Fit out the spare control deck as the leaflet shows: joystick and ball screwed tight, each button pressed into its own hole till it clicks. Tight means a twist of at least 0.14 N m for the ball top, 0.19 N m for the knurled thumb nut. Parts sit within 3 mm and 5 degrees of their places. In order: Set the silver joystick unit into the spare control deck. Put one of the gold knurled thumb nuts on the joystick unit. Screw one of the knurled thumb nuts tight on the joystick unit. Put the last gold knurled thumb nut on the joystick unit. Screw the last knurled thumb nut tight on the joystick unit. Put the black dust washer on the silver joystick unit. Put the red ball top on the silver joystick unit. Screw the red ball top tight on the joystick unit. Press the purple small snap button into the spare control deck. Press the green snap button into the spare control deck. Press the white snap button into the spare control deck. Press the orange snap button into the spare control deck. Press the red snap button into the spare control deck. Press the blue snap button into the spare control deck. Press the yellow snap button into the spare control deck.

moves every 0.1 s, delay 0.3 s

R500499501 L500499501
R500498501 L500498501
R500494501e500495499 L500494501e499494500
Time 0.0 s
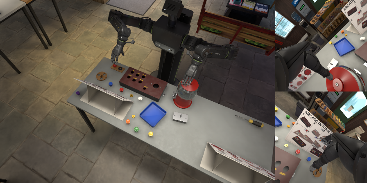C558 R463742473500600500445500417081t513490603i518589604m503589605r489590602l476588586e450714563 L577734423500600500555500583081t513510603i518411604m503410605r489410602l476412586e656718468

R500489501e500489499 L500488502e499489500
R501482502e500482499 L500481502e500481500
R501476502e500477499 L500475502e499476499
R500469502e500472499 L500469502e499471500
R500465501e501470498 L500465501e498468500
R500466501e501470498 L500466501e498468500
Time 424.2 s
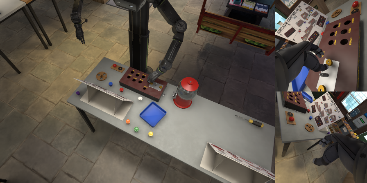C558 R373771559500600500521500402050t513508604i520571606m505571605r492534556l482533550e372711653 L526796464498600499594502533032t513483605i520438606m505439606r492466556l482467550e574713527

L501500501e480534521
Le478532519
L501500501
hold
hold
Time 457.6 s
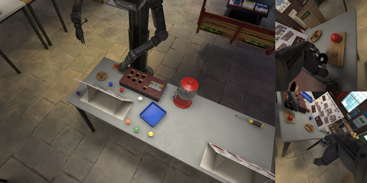C558 R373771559500600500521500402050t513508604i520571606m505571605r492534556l482533550e372711653 L462815509500600500596500528022t513486590i514438591m506463560r492466553l482467548e546744547

L505471498501498499500
L509463495501497499500i500502500
L518459489501496499500
L527459483501496499500
L540466473502495498500t501499500i500502500
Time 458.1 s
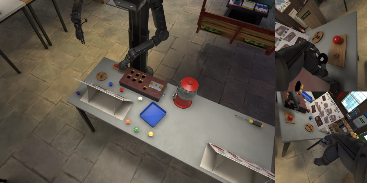C558 R373771559500600500521500402050t513508604i520571606m505571605r492534556l482533550e372711653 L463810509500600501596499529022t513485591i514438591m506463560r492466553l482467548e547744547

L552474465502495498500t501499500
L561483459502494498500t501498500i500502500m500500502r500500502l500500502
L565489457502494498500t501495500i501505501
L567492455502494498500t501495500
L566494454502494498500t501495500i501505500
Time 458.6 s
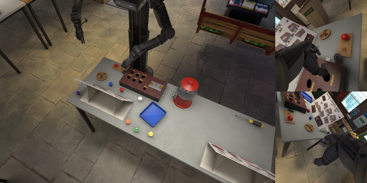C558 R373771559500600500521500402050t513508604i520571606m505571605r492534556l482533550e372711653 L476796501502600502594497535020t513484591i514441591m506463560r492466553l482467548e558738543

L566495453502494498500i500506500
L566496453502494498500t500497500i500505500
L566496453502494498500t500497500i500505500
L565496455502494499500t500497500i501506500
L560496458501494499500t500496500i501505500
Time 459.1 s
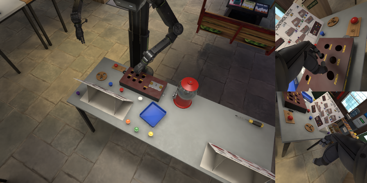C558 R373771559500600500521500402050t513508604i520571606m505571605r492534556l482533550e372711653 L501794484504600506591494542009t515478591i515448592m506463562r492466555l482467550e571725537

L554497462501494499500t500496500i501505500
L546499467501495498500t500496500i500504499
L539503472501496498500t500496499i500503499
L532506478501497499500t500496500
L525509484500497499500t500496500
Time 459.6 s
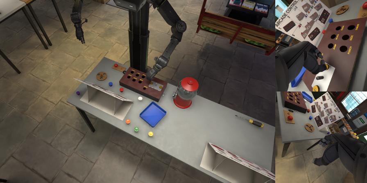C558 R374771559500600500521500402050t513508604i520571606m505571605r492534556l482533550e372711653 L524793468505599509587491549000t515472591i516456592m506463562r492466555l482467550e575718533

L518510489t500496500
L511509494500498499500t500495500
L506507497t500499499i500501499l501500500
Lt500499499i500502499m500500499r500500499l501500499
L501502500
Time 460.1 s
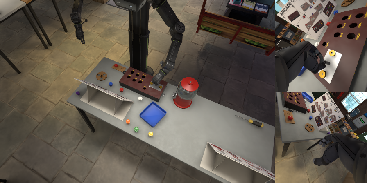C558 R373771559500600500521500402050t513508604i520571606m505571605r492534556l482533550e372711653 L535796460506599510585490552000t514467591i516457592m506463562r492466555l482467550e572719530

Lm500500498r500500498l500500498
hold
hold
hold
hold
L500499502
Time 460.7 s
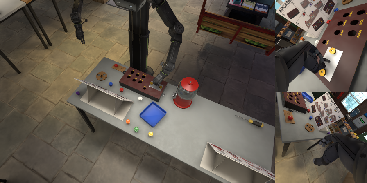C558 R373771559500600500521500402050t513508604i520571606m505571605r492534556l482533550e372711653 L536797459506599510584489553000t514467591i516458592m506463560r492466553l482467548e570720529

L499499502
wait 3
L500492501
L499485501i500500499
L496475505499499501500t500504500i499494500m499500501r500500501l500500501
L490471511498498501500t500501500i499496500m499500502r500500502
L479473523497496502500t500506500i499491501l500500502
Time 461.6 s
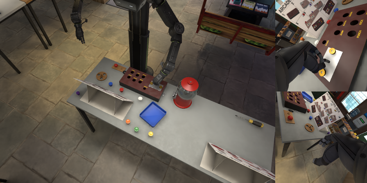C558 R373771559500600500521500402050t513508604i520571606m505571605r492534556l482533550e372711653 L536797459506599510584489553000t514467591i516458592m506463560r492466553l482467548e571720530

L469480535497495502500t500502500i499497501
L466488550497494502500t500507500i499493500
L471493561496493503500t501502500i500498500e527481525
L488496570496493504500t500506500i499493499e532474531
L505497573496494504500t499510500i499490500e533471537
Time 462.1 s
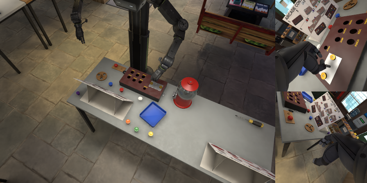C558 R374771559500600500521500402050t513508604i520571606m505571605r492534556l482533550e372711653 L531788464505600508582491556002t514471591i515450592m505463562r492466555l482467550e579713533

L517498566497495504500t498515501i498485500e531471539
L522499556497496503500t498513501i498487501e524478539
L520499540498496502500t499509501
L516499527
L511500515i500499500
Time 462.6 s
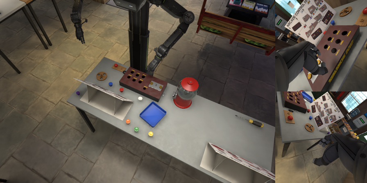C558 R373771559500600500521500402050t513508604i520571606m505571605r492534556l482533550e372711653 L526786488502600502577497563020t514483591i514438592m505463562r492466555l482467550e590704545

hold
L503500503
hold
hold
hold
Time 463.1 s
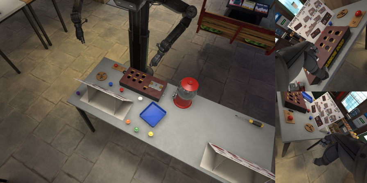C558 R373771559500600500521500402050t513508604i520571606m505571605r492534556l482533550e372711653 L532786499500600500575500566033t513492592i512430593m505463562r492466555l482467550e595700554

B500502502
B501508509
B502517519
B504527529
B504536538
B505545546
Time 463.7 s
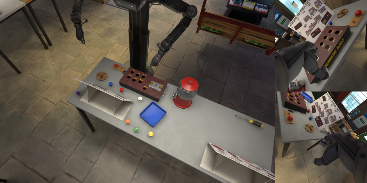C558 R374771557500600500522500402050t513508604i520571606m505571605r492534556l482533550e373711651 L534786499500600500574500567033t513492592i513430593m505463562r492466555l482467550e596700555

B505551554
B505557560
B505561565
B505565568
B505566571
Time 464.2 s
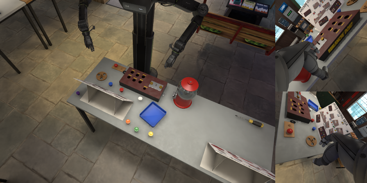C558 R400771530500600500536500407050t513508604i520571606m505571605r492534556l482533550e385711623 L566786496500600501564499577033t513492592i513430593m505463562r492466555l482467550e620700561

B505567571
B506566570
B505563567
B505559563
B505554557
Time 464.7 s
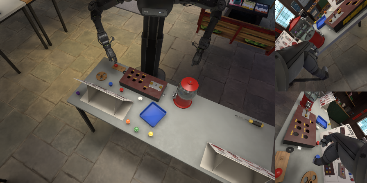C558 R452771496500600500557500418050t513508604i520571606m505571605r492534556l482533550e414711582 L621786503500600501543500590033t513492592i513430593m505463562r492466555l482467550e657700579

B505548551
B504540543
B503532534
B503523524
B502513514
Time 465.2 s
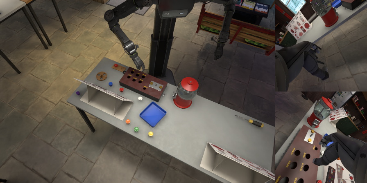C558 R505771476500600500574500433050t513508604i520571606m505571605r492534556l482533550e448711552 L668787521500600500522500597033t513492592i513430593m505463562r492466555l482467550e686700602

hold
hold
hold
hold
hold
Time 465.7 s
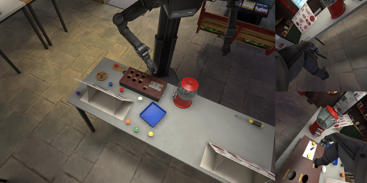C558 R524771472500600500579500439050t513508604i520571606m505571605r492534556l482533550e461711543 L683787529500600500515500599033t513492592i513430593m505463562r492466555l482467550e695700612

hold
Rt500498501i499502500m500498500
Rt500493501i498508500m499484493
Rt500487501i495514500m499471478
Rt500485499i495515499m500471464
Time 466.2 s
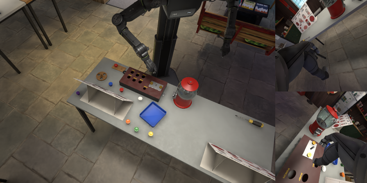C558 R523771472500600500579500439050t513508604i520571606m505571605r492534556l482533550e461711543 L683786529500600500515500599033t513492592i513430593m505463562r492466555l482467550e695700612

Rt500488498i495510498m501483469
hold
Rm500498494
Rm500500495
R499500501t500501500i500499500
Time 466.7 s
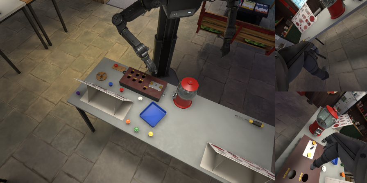C558 R523771472500600500579500439058t512492604i514587605m505538571r492534556l482533550e461711543 L682786529500600500515500599033t513492592i513430593m505463562r492466555l482467550e695700612

R496501503500502500500t500507501i500493501
R491504506500505500500t500510499i500489496
R485507511500510500500t500513494i500485489
R479510515500514500500t500513488i500489489
R473513518500519500500t500508497i500498502m500500499r500500499l500500499
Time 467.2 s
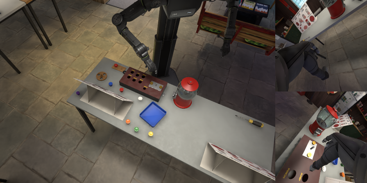C558 R523771472500600500579500438057t513492604i513586604m505537562r492534556l482533550e461711543 L683786529500600500515500599033t513492592i513430593m505463562r492466555l482467550e695700612

R468516520500521500500t500499498i500501499m500500501r499500500l501500500
R464518522500523500500t500500496i500499496m500500501l501500500
R462519524500524500500t500501498i500497497m500499500r500500499
R462520525500525501500t500499499i500501499r501500500
R462520525500525501500t500501497i500500498
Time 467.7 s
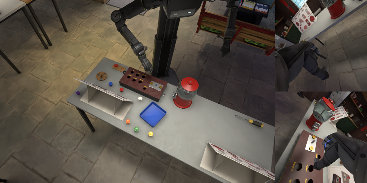C558 R515775477501600500566500425035t513507598i513573599m505537562r492534555l482533550e459708551 L683786529500600500515500599033t513492592i513430593m505463562r492466555l482467550e695700612

R462520524500525501500t500502500i500498499
R462520524500525501500t500500499i500500499m500501501r499500500
R462520524500525501500t500501498i500500499
R462521524500525501500i500500498
R463521525500525501500
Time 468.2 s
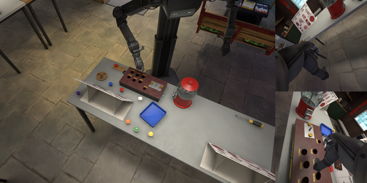C558 R501783486501600500539500408033t513508593i513570593m505536562r492534555l483533550e462712569 L683786529500600500515500599033t513492592i513430593m505463562r492466555l482467550e695700612

R463521526500525501500
R464520526500525501500
R464519526500525501500
R465519525500525501500
R466521523500524500500
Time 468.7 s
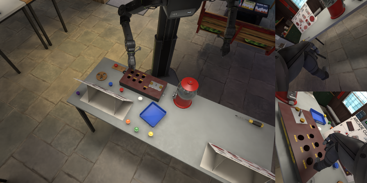C558 R486790494501600500508500400032t513509591i513570591m505537563r491534555l483533550e471718585 L683786529500600500515500599033t513492592i513430593m505463562r492466555l482467550e695700612

R468522521500523500500
R471523519500522500500
R476522516501519500500
R482521512501516500500
R488518507500513501500
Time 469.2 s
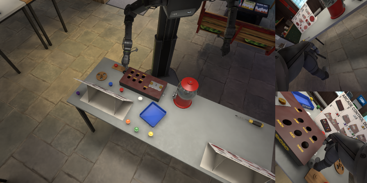C558 R473797503500600499476499403032t513509591i513570591m505537563r491534555l483533550e482724594 L683786529500600500515500599033t513492592i513430593m505463562r492466555l482467550e695700612

R493514504500509501500
R497510501500506500500
hold
R499503500500502500500
hold
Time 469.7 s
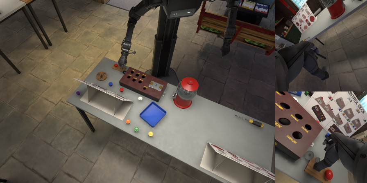C558 R466805508500600500456500410032t513509591i513570591m505537563r491534555l483533550e491730595 L683786529500600500515500599033t513492592i513430593m505463562r492466555l482467550e695700612

hold
hold
hold
hold
R500500499
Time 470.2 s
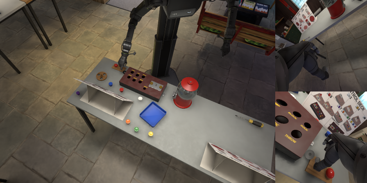C558 R465806508500600500453500412032t513509591i513570591m505537563r491534555l483533550e493732594 L683786529500600500515500599033t513492592i513430593m505463562r492466555l482467550e695700612

R500501498
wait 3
R501506499500498500500
R501512498500496500500
R501520497
R500525497
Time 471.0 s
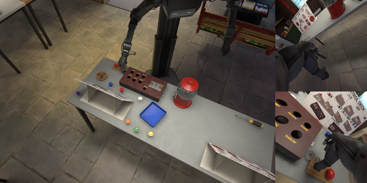C558 R465807508500600500453500412032t513509591i513570591m505537563r491534555l483533550e493732594 L683786529500600500515500599033t513492592i513430593m505463562r492466555l482467550e695700612

R500527499
R500526500
R500523501
R499519500
R500513500
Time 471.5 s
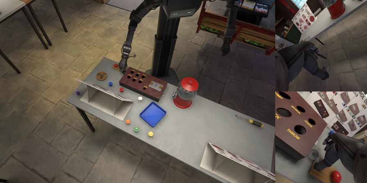C558 R466815507500600500456500410032t513509591i513570591m505537563r491534555l483533550e492734591 L683786529500600500515500599033t513492592i513430593m505463562r492466555l482467550e695700612

R500508500
R500504500
hold
hold
hold
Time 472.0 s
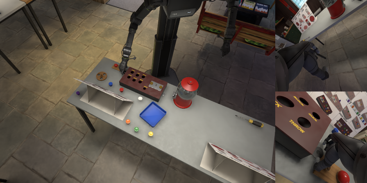C558 R466821507500600500456500410032t513509591i513570591m505537563r491534555l483533550e493736587 L683786529500600500515500599033t513492592i513430593m505463562r492466555l482467550e695700612

R499503501
R500505502
R500507502
R500507501
R500506500
R500505500
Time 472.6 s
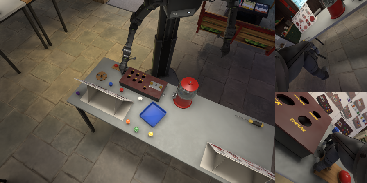C558 R466822507500600500456500410032t513509591i513570591m505537563r491534555l483533550e494736587 L683786529500600500515500599033t513492592i513430593m505463562r492466555l482467550e695700612

R500504500
hold
hold
hold
hold
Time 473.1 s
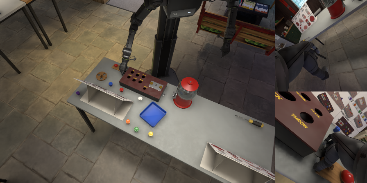C558 R466824507500600500456500410032t513509591i513570591m505537563r491534555l483533550e494737586 L683786529500600500515500599033t513492592i513430593m505463562r492466555l482467550e695700612

hold
R499501500t500502499i500497500
Rt500505499i500495500
hold
Rt501505500i501495500
Rt501504500i501495500
Ri501495500
Rt499500500i500498499m500500499
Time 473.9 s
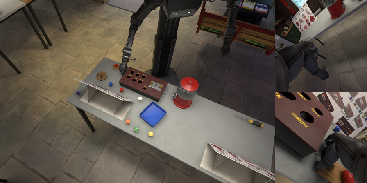C558 R466824507500600500456500410025t513513590i513565592m505537563r491534555l483533550e494737586 L683786529500600500515500599033t513492592i513430593m505463562r492466555l482467550e695700612

R500500500m500500497r500500498l500500499
Rl500500498
Rt500502500i500498500m500500497r500500497
Rl500500498
hold
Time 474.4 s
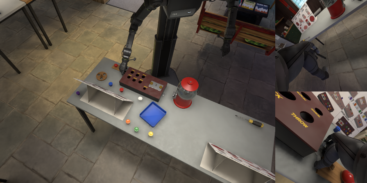C558 R466824507500600500456500410024t513514591i514563591m505537561r491534554l482533549e494737586 L683786529500600500515500599033t513492592i513430593m505463562r492466555l482467550e695700612

hold
R499499500
R499498500
R499497500
R500495500t501502499m500500499l500501500
R500494501
R500492501
